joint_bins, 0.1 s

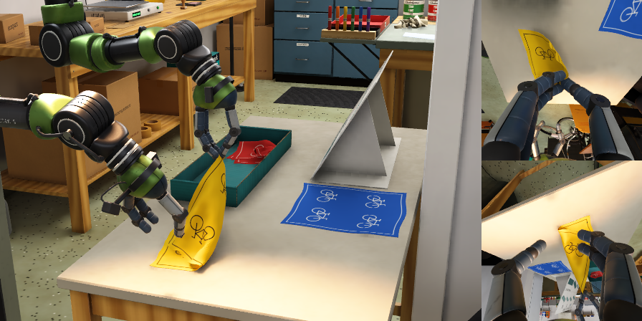R joints 4 -5 96 15 -47 -166, 520 -171 125, 11 40 -91, -97 25 0, 48, tips 0 -33 145, 12 32 147, -12 33 147. L joints -17 -2 104 -9 -57 -156, 524 89 180, 9 -13 -99, 99 5 9, 0, tips 0 7 146, 12 -3 148, -12 -4 148. Torso joints 795. Base. Camera 1006 -1127 621, -32 89 -34, 94 33 -1

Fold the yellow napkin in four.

123 127 129 123 127 127 79 128 128 128 128 128 128 128 127 128 129 133 119 128 130 127 0 128 128 128 128 128 128 128 128 128 128 128 128 128
